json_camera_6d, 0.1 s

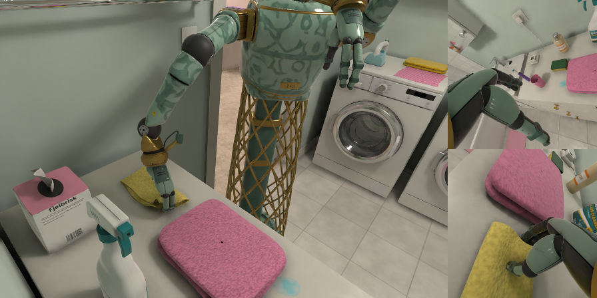R -154 138 736, -15 70 70, 41 69 -60, 26, tips 12 18 104, 18 60 105, 4 54 105. L 218 -148 543, -7 83 56, -6 -56 82, 81, tips 13 10 103, 18 -89 104, 3 -89 105. Camera 1372, 7 -83 -56
{"right": {"position": [-0.154, 0.138, 0.736], "rotation": [0.901, -0.193, 0.390, 0.408, 0.685, -0.604], "gripper": 0.026, "thumb": [0.012, 0.018, 0.104], "index": [0.018, 0.060, 0.105], "middle": [0.004, 0.054, 0.105]}, "left": {"position": [0.218, -0.148, 0.543], "rotation": [-0.996, -0.024, -0.083, -0.055, -0.564, 0.824], "gripper": 0.081, "thumb": [0.013, 0.010, 0.103], "index": [0.018, -0.089, 0.104], "middle": [0.003, -0.089, 0.105]}}

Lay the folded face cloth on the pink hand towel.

{"right": {"position": [-0.156, 0.137, 0.740], "rotation": [0.900, -0.191, 0.391, 0.400, 0.718, -0.570], "gripper": 0.018, "thumb": [0.012, 0.023, 0.104], "index": [0.018, 0.055, 0.105], "middle": [0.004, 0.049, 0.105]}, "left": {"position": [0.218, -0.148, 0.543], "rotation": [-0.996, -0.025, -0.083, -0.055, -0.563, 0.825], "gripper": 0.081, "thumb": [0.013, 0.010, 0.103], "index": [0.018, -0.089, 0.104], "middle": [0.003, -0.089, 0.105]}}
